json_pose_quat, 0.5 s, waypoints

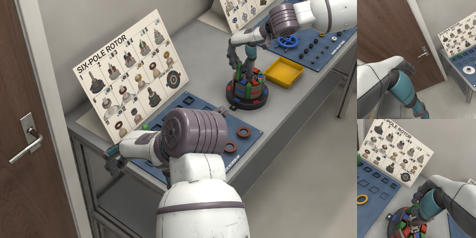R 711 -397 154, 2 0 -100, 99 -10 2, 7, tips 22 43 153, 34 72 155, 9 68 153. L 585 357 437, 0 0 -100, -100 0 0, 119, tips 21 14 152, 30 -130 154, 6 -130 154. Camera 219 851 1242, 36 -60 -72, -86 -51 0
{"right": {"position": [0.711, -0.397, 0.154], "rotation": [0.005, 0.742, 0.671, 0.007], "gripper": 0.007, "thumb": [0.022, 0.043, 0.153], "index": [0.034, 0.072, 0.155], "middle": [0.009, 0.068, 0.153]}, "left": {"position": [0.585, 0.357, 0.437], "rotation": [0.000, 0.707, -0.707, 0.000], "gripper": 0.119, "thumb": [0.021, 0.014, 0.152], "index": [0.030, -0.130, 0.154], "middle": [0.006, -0.130, 0.154]}}

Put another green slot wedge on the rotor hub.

{"right": {"position": [0.710, -0.398, 0.146], "rotation": [0.005, 0.742, 0.670, 0.010], "gripper": 0.000, "thumb": [0.024, 0.051, 0.150], "index": [0.033, 0.066, 0.153], "middle": [0.009, 0.067, 0.152]}}
